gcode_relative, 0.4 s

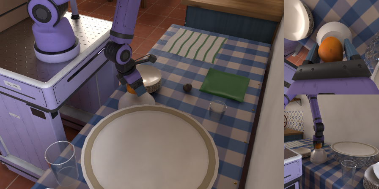R 624 -96 148, 22 29 -93, 79 -61 0, 67. Camera 999 -835 821, -33 68 -65, 90 43 0

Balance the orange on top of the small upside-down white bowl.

G91 G1 X-0.3 Y0.4 Z-2.4 A0.0 B0.0 C0.0 S63.1
